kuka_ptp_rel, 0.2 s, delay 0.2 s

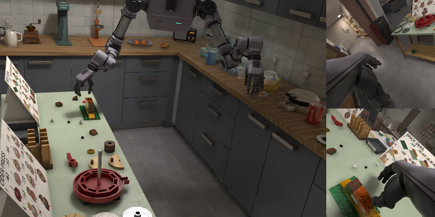R joints -16 21 110 -10 -72 58, 379 -440 968, 0 0 -100, 69 -73 0, 48, tips 15 15 125, 23 79 125, 5 78 126, -11 40 66, -27 38 60. L joints 31 27 97 27 -90 3, 592 424 1178, 0 0 -100, -100 0 0, 96, tips 15 12 123, 26 -105 124, 5 -106 125, -16 -106 122, -40 -102 103. Torso joints 794. Base. Camera 2222 10 1730, -92 0 -40, -4 99 10

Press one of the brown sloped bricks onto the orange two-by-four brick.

R: PTP_REL {A1 -0.14, A2 0.15, A3 0.06, A4 0.07, A5 0.02, A6 0.09}
R: GRIP(48.3)
L: PTP_REL {A1 -0.14, A2 -0.01, A3 0.14, A4 0.01, A5 -0.02, A6 0.08}
SET_base({forward 24.6, left 37.5, turn_left -6.47})
